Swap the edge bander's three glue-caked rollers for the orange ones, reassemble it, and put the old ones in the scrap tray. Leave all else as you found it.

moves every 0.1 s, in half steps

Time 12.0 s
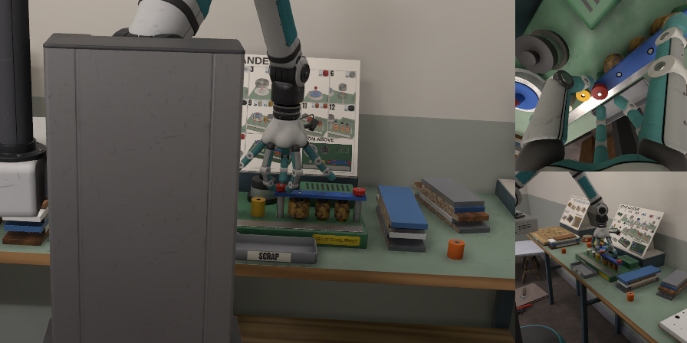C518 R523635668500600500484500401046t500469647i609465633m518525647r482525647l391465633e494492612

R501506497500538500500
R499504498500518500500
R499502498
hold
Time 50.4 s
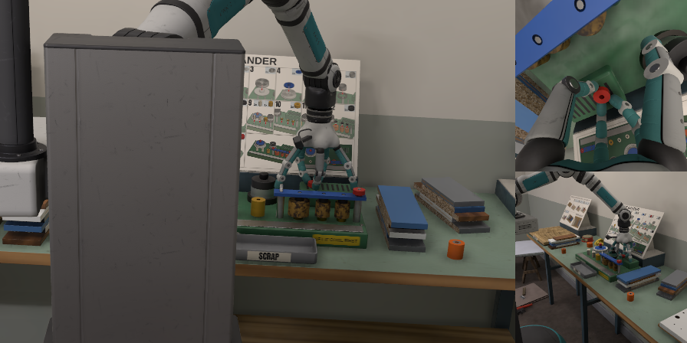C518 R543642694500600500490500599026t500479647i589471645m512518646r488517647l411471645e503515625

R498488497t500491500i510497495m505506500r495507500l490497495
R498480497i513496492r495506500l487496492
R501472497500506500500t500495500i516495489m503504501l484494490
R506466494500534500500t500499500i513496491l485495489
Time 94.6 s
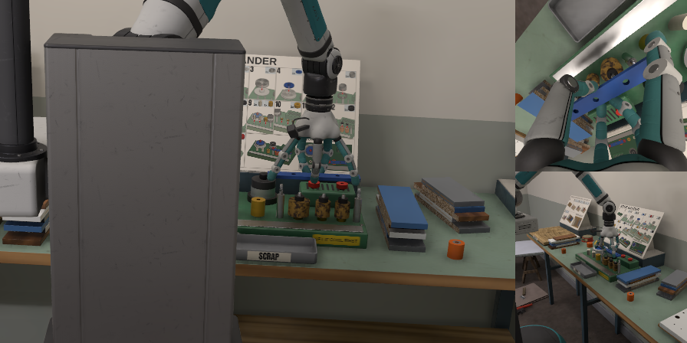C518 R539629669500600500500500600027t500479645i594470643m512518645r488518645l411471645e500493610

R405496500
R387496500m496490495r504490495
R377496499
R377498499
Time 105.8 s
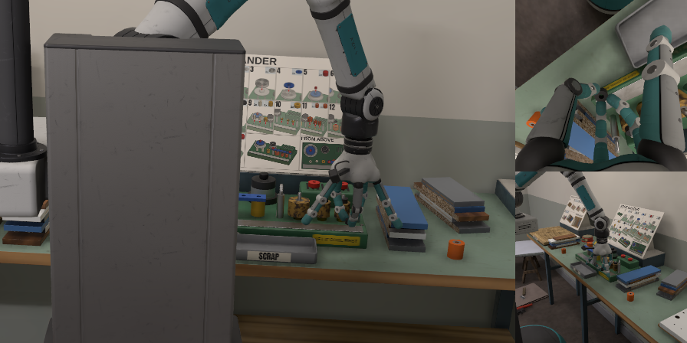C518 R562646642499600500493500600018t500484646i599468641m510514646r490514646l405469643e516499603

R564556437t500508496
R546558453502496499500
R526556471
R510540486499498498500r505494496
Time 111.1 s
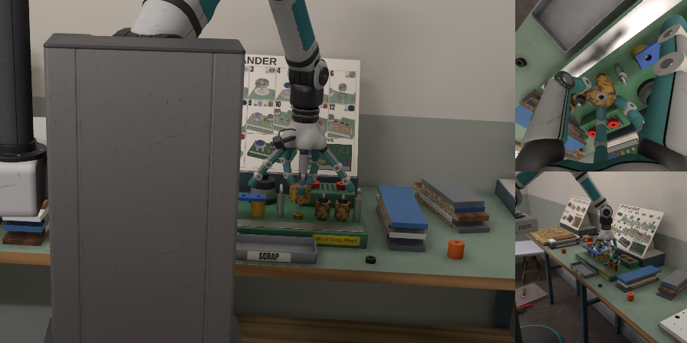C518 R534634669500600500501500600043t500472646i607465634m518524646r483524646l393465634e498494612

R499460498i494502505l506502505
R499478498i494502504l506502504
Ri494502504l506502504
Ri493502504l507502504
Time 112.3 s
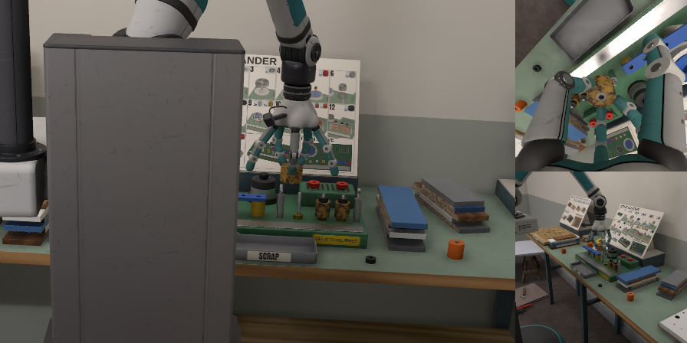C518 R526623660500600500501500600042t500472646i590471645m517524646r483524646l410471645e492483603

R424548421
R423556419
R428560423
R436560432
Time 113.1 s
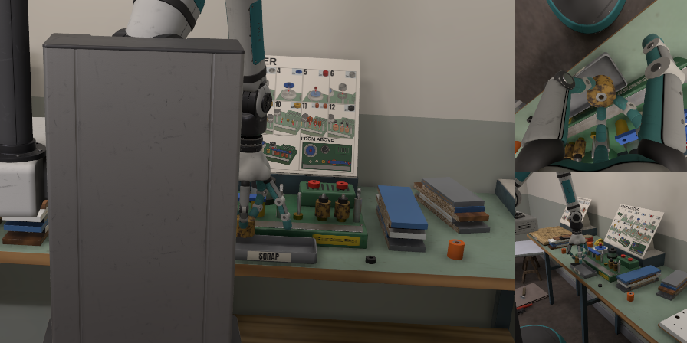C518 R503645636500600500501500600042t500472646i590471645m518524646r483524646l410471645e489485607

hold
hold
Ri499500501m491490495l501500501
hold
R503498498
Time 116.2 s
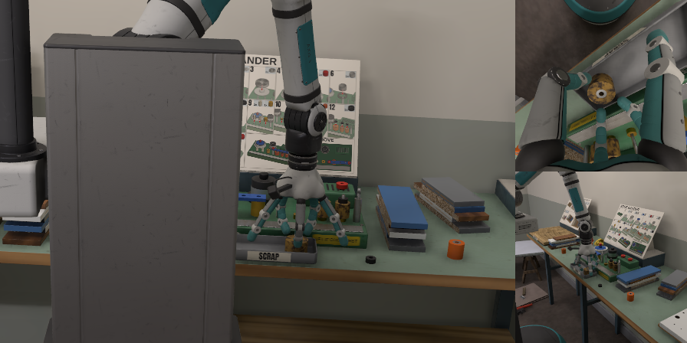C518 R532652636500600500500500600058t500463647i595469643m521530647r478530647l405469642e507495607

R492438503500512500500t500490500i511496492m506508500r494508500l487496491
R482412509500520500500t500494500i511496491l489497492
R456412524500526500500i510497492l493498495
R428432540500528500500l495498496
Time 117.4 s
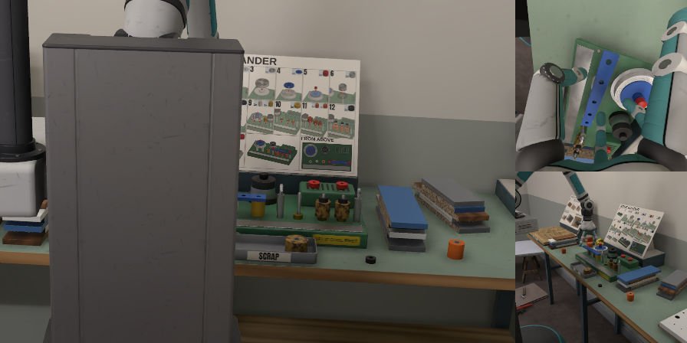C518 R476633671501600499562500578078t500453647i613464630m527538647r472538647l388464630e471486613

R387506572501532502500
R386508570501532502500l499500499
R387508569502532503500
R388508571504532502500
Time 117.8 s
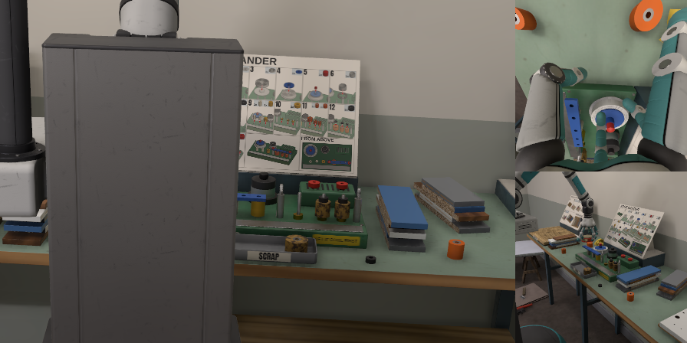C518 R450635687500600500580500560078t500453647i613464630m527538647r472538647l388464630e458493620

R388510571501534502500
R392514568501532502500l498499498
R407534559501530502500
R425554547501528502500
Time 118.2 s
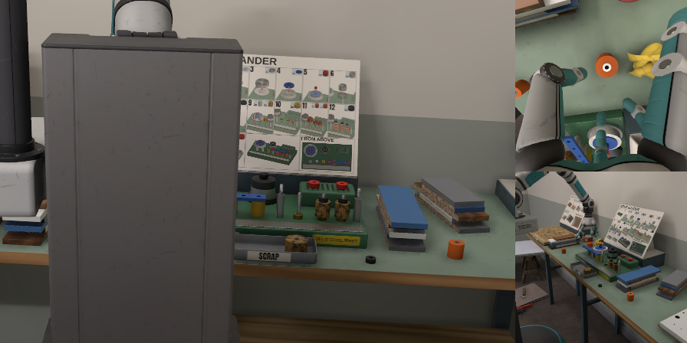C518 R428641701501600499592500539078t500453647i613464630m527538647r472538647l387463629e446506628

R456556528501520502500l500500499
R485546510503512501500
R500528500503508501500
R503512498501502502500
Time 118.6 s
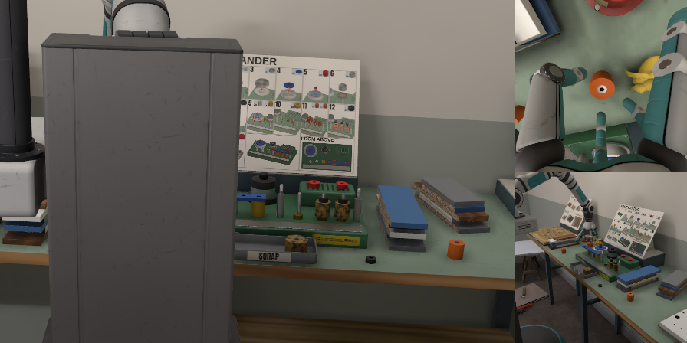C518 R423650703501600500595499530078t500453647i613464630m527538647r472538647l388464629e442515633

Rl500500501
hold
Rl500500501
hold
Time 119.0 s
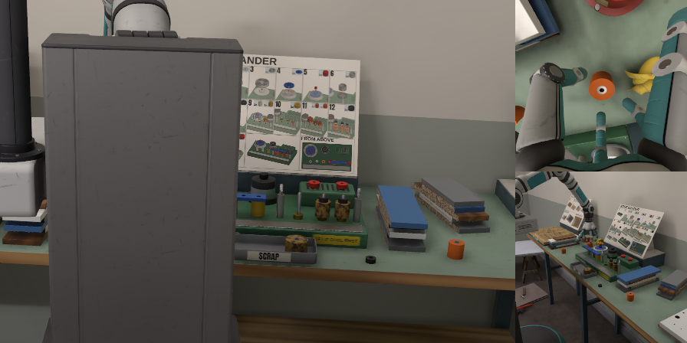C518 R423650704500600500595500531078t500453647i613464630m527538647r472538647l388464630e443516633

hold
Rl499500499
hold
R503498498
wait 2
Rl498499498
hold
R504504499t500504500m498497500r502497500
R504518499t500507500m496494500r504494500
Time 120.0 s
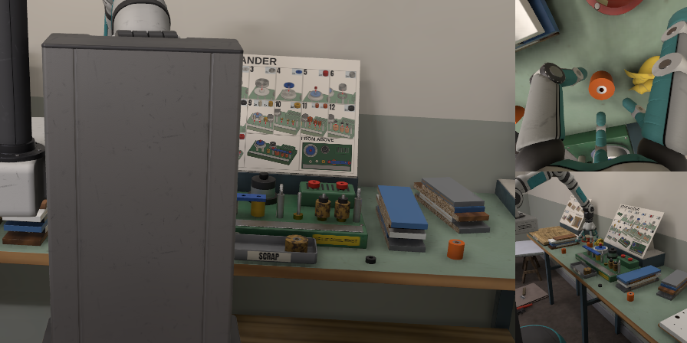C518 R424651704500600500595500531077t500454647i613464630m527538647r472538647l387463629e443516633

R504528499t500510500m494491500r506492500
R503530498t500511500m493490500r507491500
R503522498t500511500m493490500r507491500
R502508499t500503500m499499500r501498500
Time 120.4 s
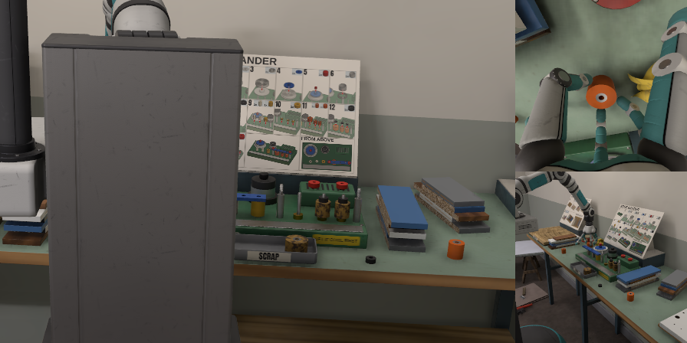C518 R424657704500600500595500531052t500467647i613464630m520528647r479528647l387463629e442520635

Rt500506498i499500501m497496498r503496498l501501501
Rt500510496i497501503m495493497r505493497l504501504
Rt500516493i494502506m491488494r509488495l507502506
R502494499i492502506m492489495
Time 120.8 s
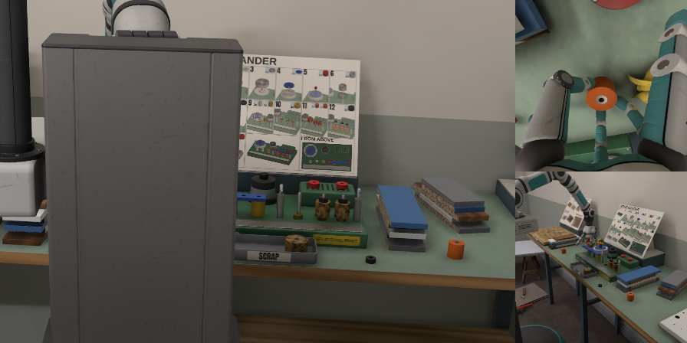C518 R424657704500600500595500531043t500471645i610464632m518525646r482524645l390464632e442521635

R502484499i493502506l506502505
R503466498i494502505l506502505
R503454498i494502504l506502505
R502450499i496501503l506502504
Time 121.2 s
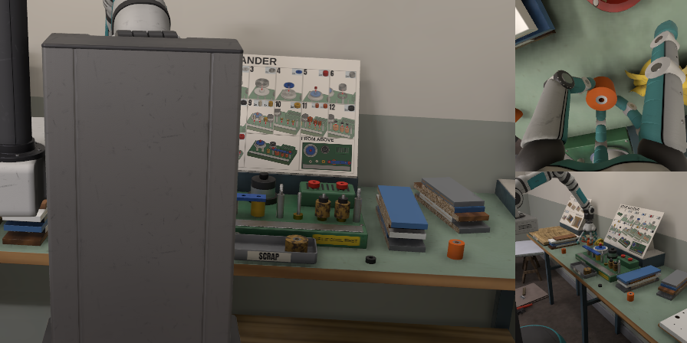C518 R424651704500600500595500531043t500472645i602467639m518524646r482524645l397466638e443516633

R501462497
Ri497501502l502501501
Ri499501501l504501502
Rl505502503
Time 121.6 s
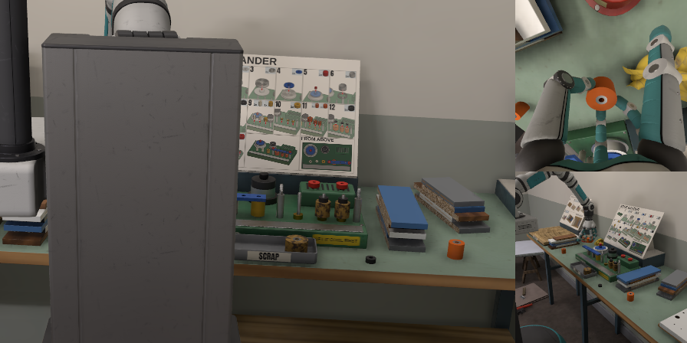C518 R424647704500600500595500531043t500472645i598468641m518524646r482524645l402468641e443513632

Ri500501500l505502503
R505486497500498500500i500500499l505502503
R508470497501494502500
R523450492501486502500i498500501
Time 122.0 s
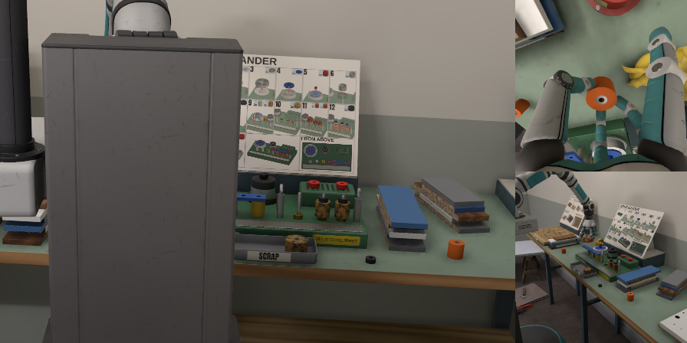C518 R425644704500600500594500533043t500472645i598469641m518524646r482524646l407470644e444511631

R548436483500476500500i494502503
R578438473500470500500
R604454465500468500500
R615470460499466498500t500512495i495501502
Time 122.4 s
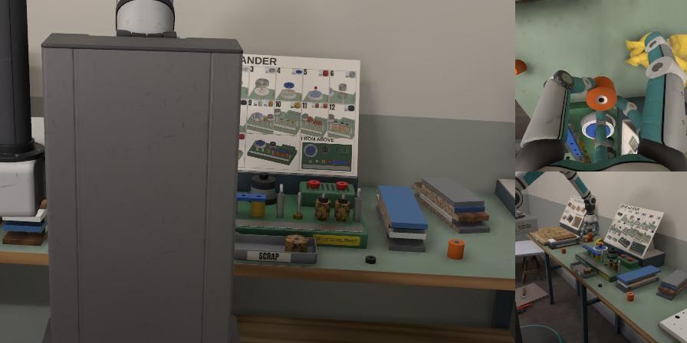C518 R440632698499600501585500552043t500472645i593470643m518524646r482524645l408470644e453499625

R620478460499464498500
R620480460500464500500
R621480459500466500500
R621480459499466498500
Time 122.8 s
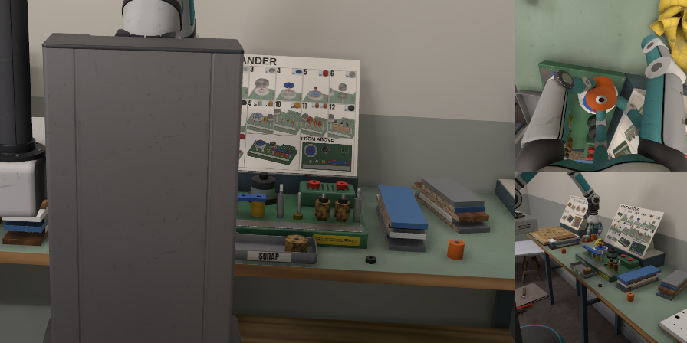C518 R467628690499600501568500573043t500472645i589471645m518524646r482524645l408470644e466491619

R620480460499466498500
R618480458499464498500
R618480458499464498500
R620480460499466498500
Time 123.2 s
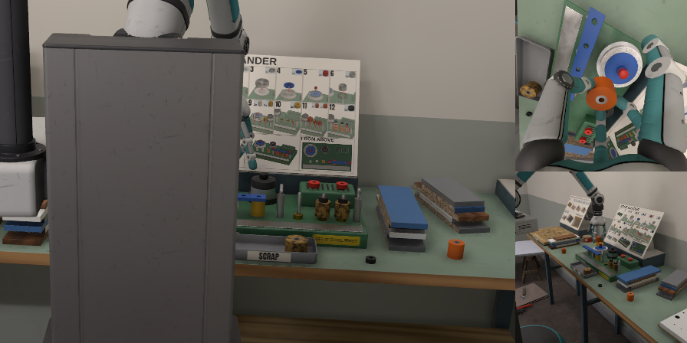C518 R493624681499600501546500589043t500472645i589471645m518524646r482524645l408470644e477487613

R620480460499466498500r508492495
R620482460499464498500
R618484461499464498500
R606502464499468498500
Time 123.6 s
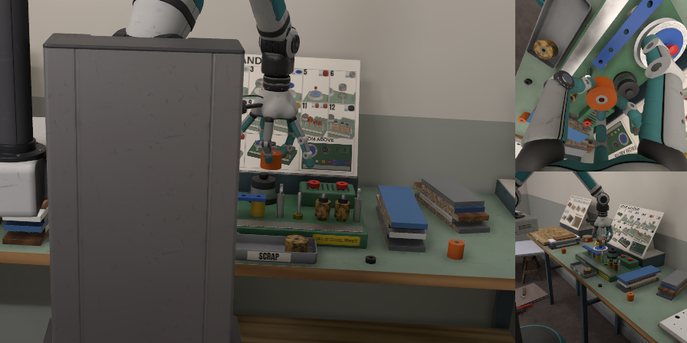C518 R520620673499600500520500598042t500472645i589471645m518524646r483524645l408470644e489486607

R587528469502472499500
R558542479502476499500
R527542490499484498500
R508532497499490498500
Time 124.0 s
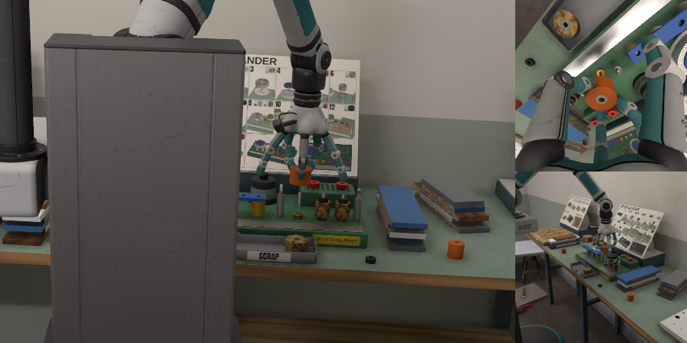C518 R534628668499600500503500600042t500472645i589471645m518524646r483524645l408470644e497491609

R501518497
hold
hold
hold
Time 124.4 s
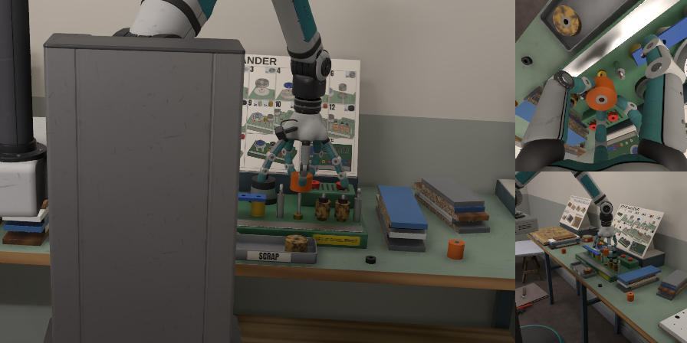C518 R534631668499600500501500600042t500472645i589471645m518524646r483524645l408470644e498492610

hold
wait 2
R496498498
hold
R496498498
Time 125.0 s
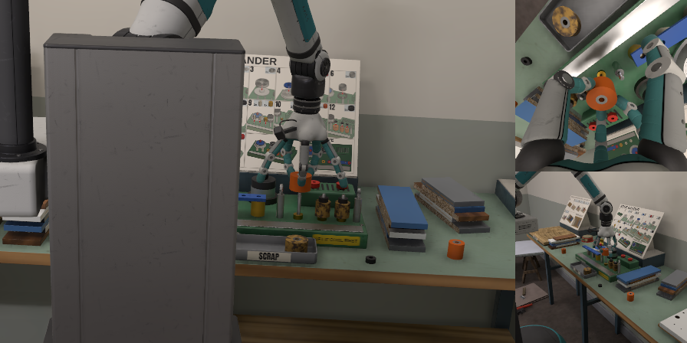C518 R534631668499600500501500600042t500472645i589471645m518524646r483524645l408470644e498492610

hold
R499498498
R499498498502500499500
R501502497
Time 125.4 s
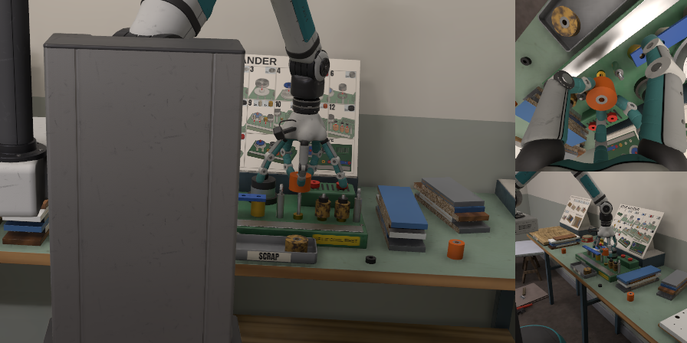C518 R533631668500600500501500600042t500472645i589471645m518524646r483524645l408470644e498492610

R502508499502500499500
R502512499503500501500
R499514498
R499508498m491491495r507492496
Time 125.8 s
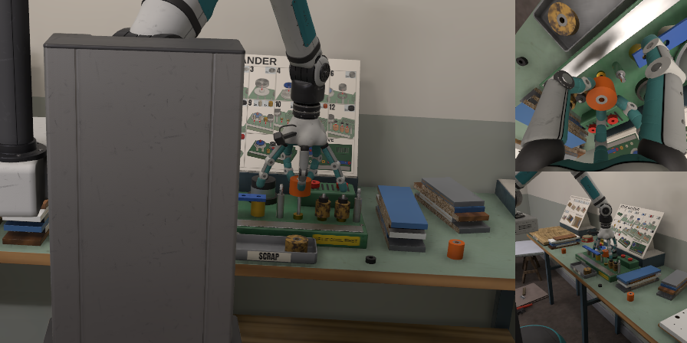C518 R534634668500600502501498600042t500472645i589471645m518524646r483524645l408470644e499494611

hold
hold
hold
R498512497
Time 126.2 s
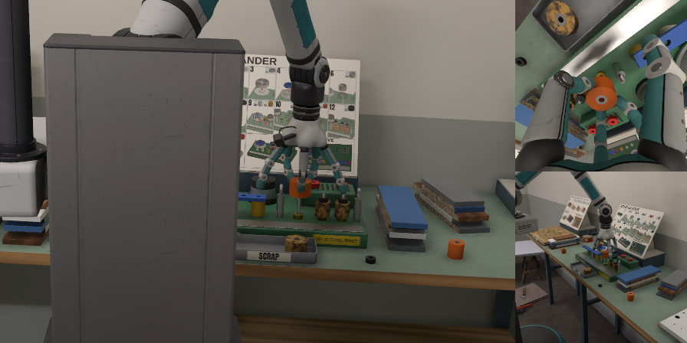C518 R534634668500600502501498600043t500472645i589471645m518524646r483524645l408470644e499494611

R499526498
R499532498
R499532498
R501532497
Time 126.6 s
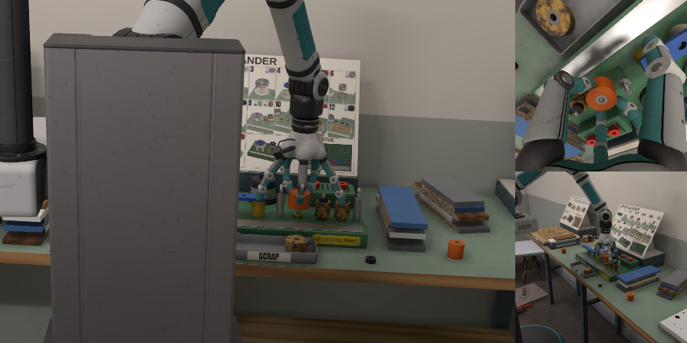C518 R534642668499600501501499600043t500472645i589471645m518524646r482524645l408470644e501498614

R501528497
R499518498502500499500
R499508498
hold
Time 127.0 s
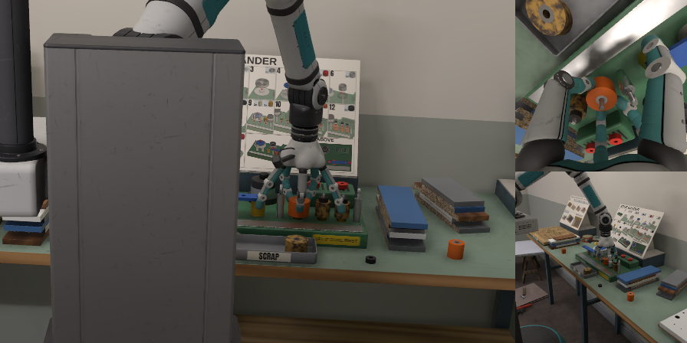C518 R534646669500600502501498600042t500472645i589471645m518524646r482524645l408470644e502501616

hold
Rt500509497m493493497r506494497
R499500498t500503499m498497499r502498499
Rt500499500m500501500r500501500
hold
Rt500499500m500501500r500501500
R499498498t500499500m500501500r499501500
R499494498t500497500m502502500r498502500
R499488498t500495500m503504500r497504500
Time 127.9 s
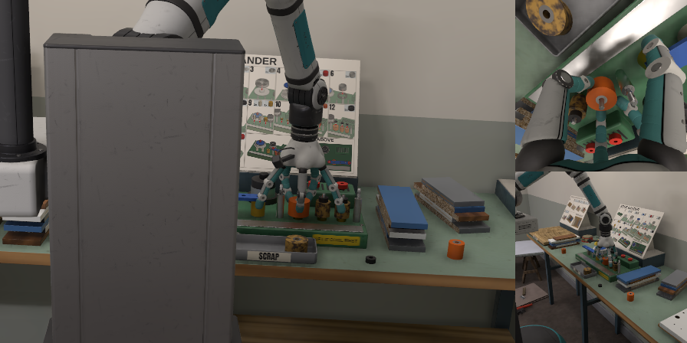C518 R534646668500600502501498600048t500469646i589471645m519526646r481526646l408470644e502501616

R499476498i503499499m502503500r498503500l497499499
R499462496t500496500i512496494m502502500l488496493
R507448488500498500500i513496492r499501501l488496492
R519444478498496501500t500498501i515495489m501501501r499501501
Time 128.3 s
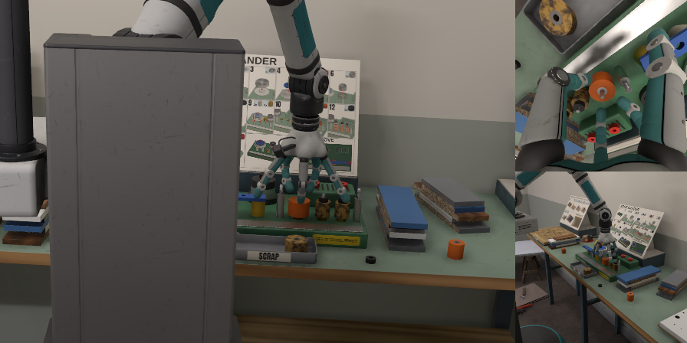C518 R534638668500600502500498600056t500464646i598468641m522529646r479529646l399467639e500496612

R538462463497496499500i512496491l490497491
R554490448497494499500r500501500l489496490
R570518432498492501500i505498496
R580538421500492500500i503499497
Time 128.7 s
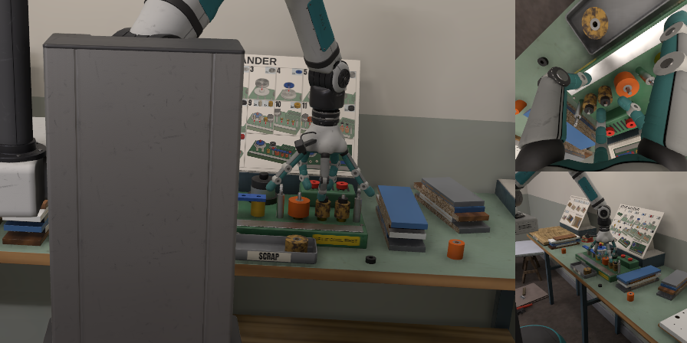C518 R544634659500600501496499600058t500463647i610464632m522530647r478530647l394466636e505494606

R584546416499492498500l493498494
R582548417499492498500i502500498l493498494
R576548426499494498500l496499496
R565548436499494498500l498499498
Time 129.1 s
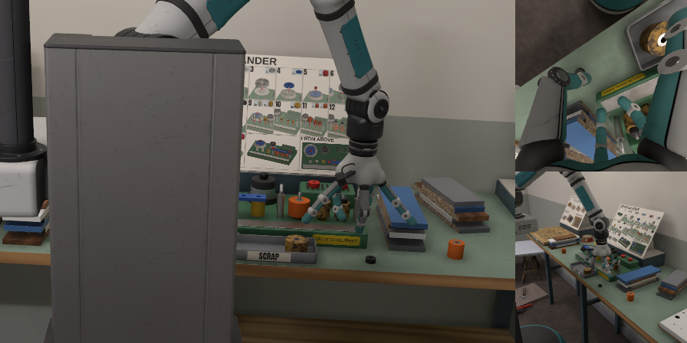C518 R564646640499600500490500599059t500463647i612464629m522530647r478530646l388464630e519501601

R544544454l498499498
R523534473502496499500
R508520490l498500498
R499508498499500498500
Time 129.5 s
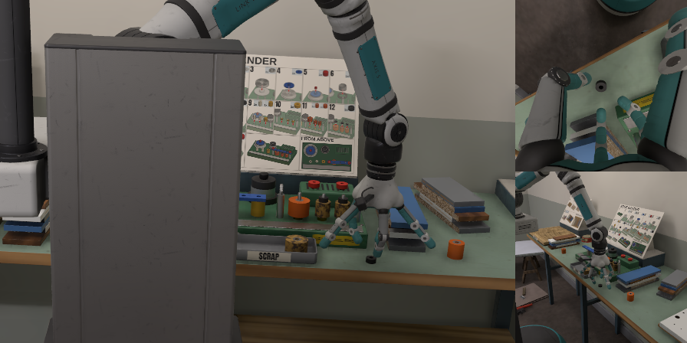C518 R571654633499600501486499599059t500463647i612464629m522530647r478530646l387463629e525507599

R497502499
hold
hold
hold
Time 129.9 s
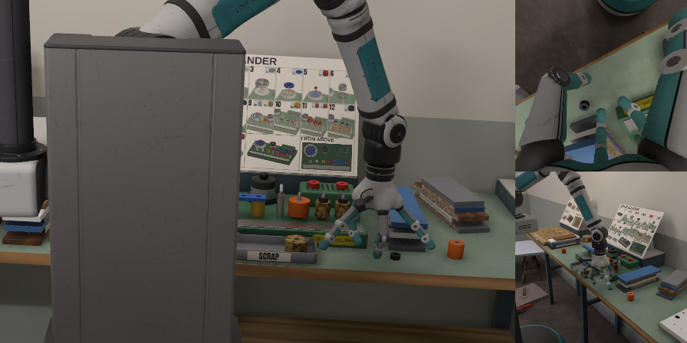C518 R571655633500600500487500599059t500463647i612464629m522530647r478530646l387464629e525507600

R503496501500488500500t500503500m498498500r502497500
R508496505500476500500t500503499m498497499r501498500l501500501
R513494506500462500500t500508497i498500502m495494497r504495498l504501504
R516494506500452500500t500501500i501500500m499499500r501499500l501500500
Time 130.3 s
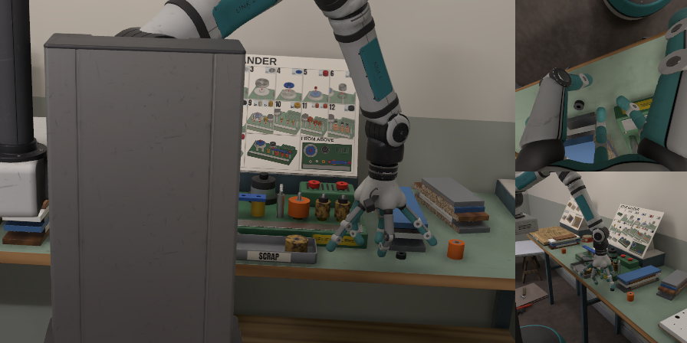C518 R573654634500600500469500595052t500466646i612464629m520527646r480528646l388464630e526508600

R515496505500458500500t500504499i499500501m498497499r502497499l501500501
R509496503502470499500t500498501i501500499m501502501r499501501l499499499
R503498501502484499500l497499497
R500502500l498499498
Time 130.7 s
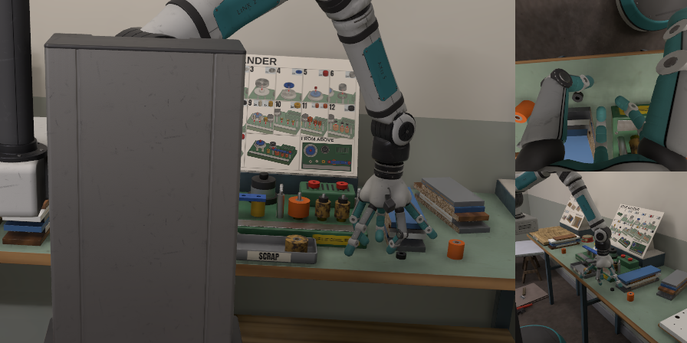C518 R576654635500600501448499585050t500467646i612464629m519527646r481527646l388464630e527509600

hold
Rl498500498
Rl499500499
Rl499500499
R499496498500502500500l498499498
R499490498500516500500
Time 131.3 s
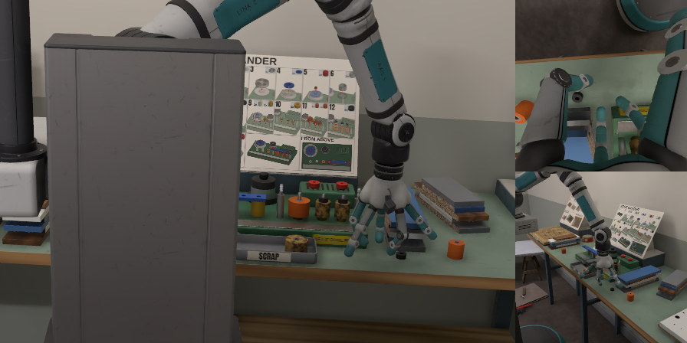C518 R576654635500600500448500585051t500467646i613463629m520527646r480527646l389464631e527509600

R499480498500534500500l498499498
R502468499500558500500
R506458501500580500500
R513454506500594500500
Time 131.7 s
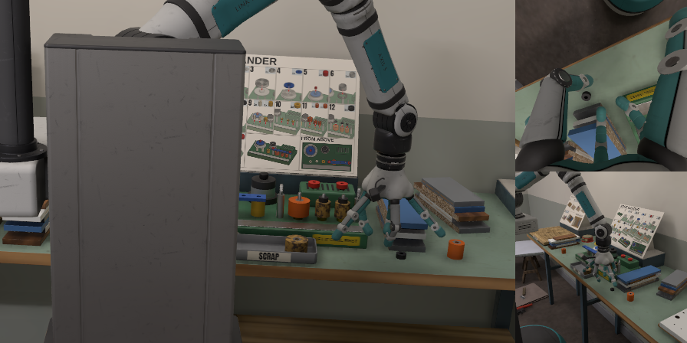C518 R577648636500600500488500599051t500467646i613464629m520527646r480527646l387463629e525506599

R523456509500602500500
R533472514500604500500
R540490517500602500500
R538514514500600500500
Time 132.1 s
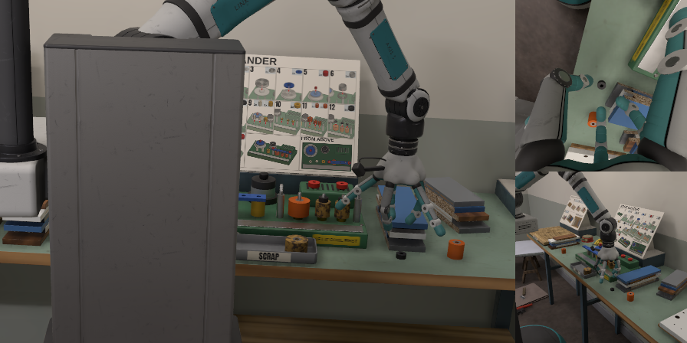C518 R584642639500600500562500578051t500467646i613464629m520527646r480527646l387463629e525506598

R529532512500600500500
R517540508500598500500
R508540502502590499500
R503532501502568499500
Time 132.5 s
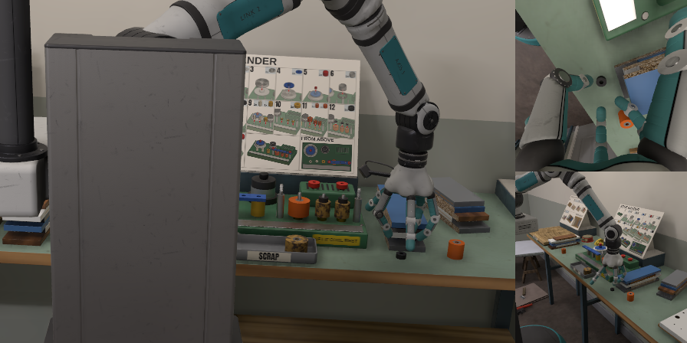C518 R589649641500600499597500524050t500467646i613464629m519526646r480527646l387463629e530515601

R499524498500542500500t500499501
R499512498500520500500
R499504498502506499500
R497500499
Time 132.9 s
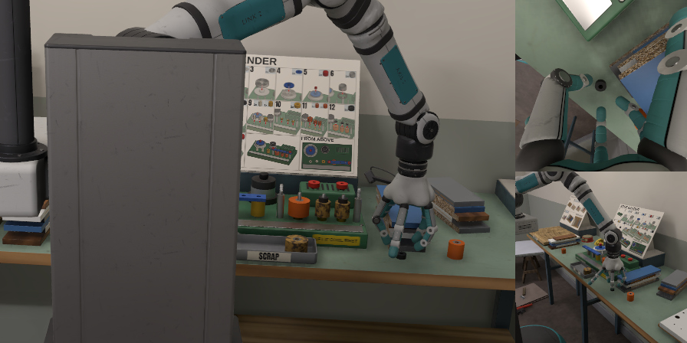C518 R589654641500600500600500496052t500466647i613464629m520528646r480527646l387463629e531518601

hold
hold
hold
R493490490500498500500
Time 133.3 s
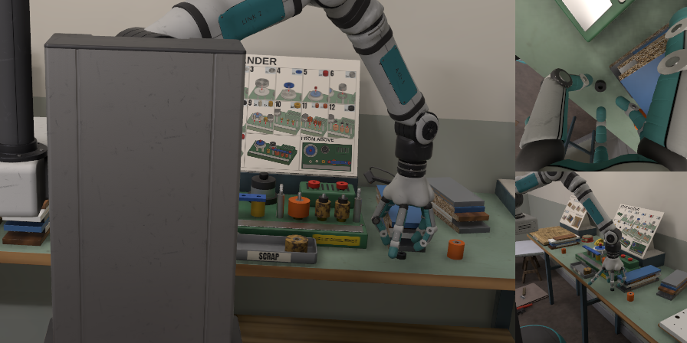C518 R589654641500600500600500496052t500466647i613464629m520528646r480527646l387463629e531518601

R490482480500490500500
R484474472500472500500
R476470468500450500500
R473476470500428500500
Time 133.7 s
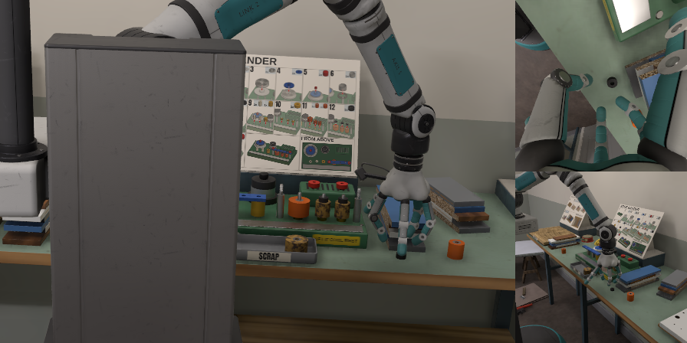C518 R585649635500600500597500525052t500466647i613464629m520528646r480527646l387463629e529511598

R472486473500414500500
R480502480500408500500
R486514490498410501500
R492522503497418499500
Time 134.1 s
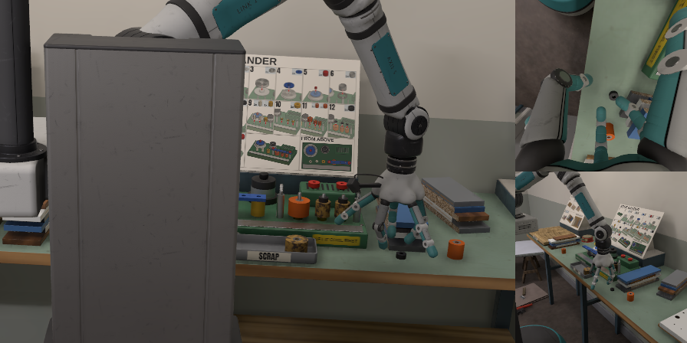C518 R581651632500600500559500581052t500466647i613464629m520528646r480527646l387463629e528508597

R499526513500430500500
R501526516500452500500
R503524515500472500500
R502516511502488499500
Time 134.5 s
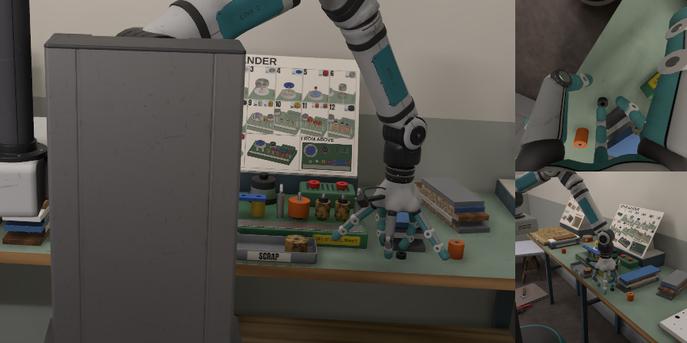C518 R582656635500600500531501595052t500466647i613464629m520528646r480527646l387463629e529513600

R499510506
R498502501
hold
hold
R498504501
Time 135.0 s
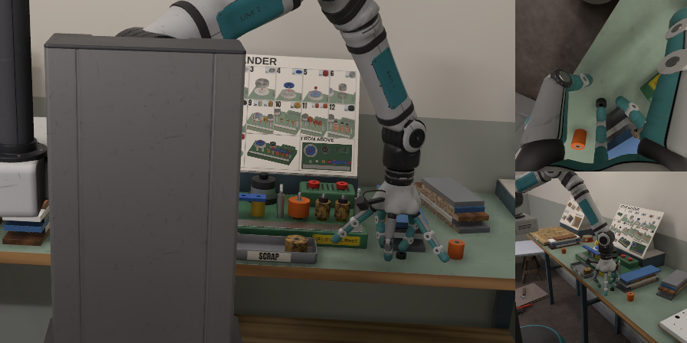C518 R582658636500600500530500595052t500466647i613464629m520528646r480527646l387463629e530514600

R498510501
R498510501
R496506498
R490504492
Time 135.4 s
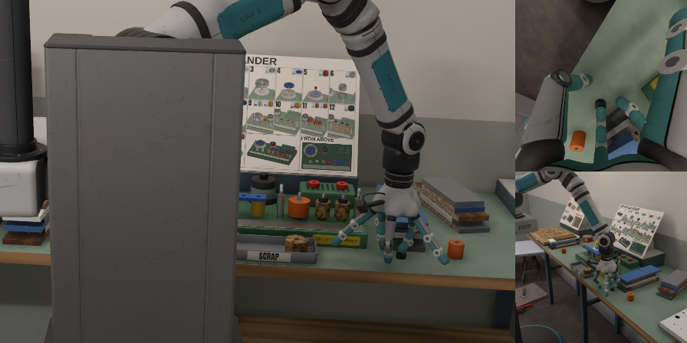C518 R582659636500600501530499595051t500466647i613464629m520528646r481527645l387463629e530516601

R486504485498500501500
R482504480r499501502
R477504477
R475504473
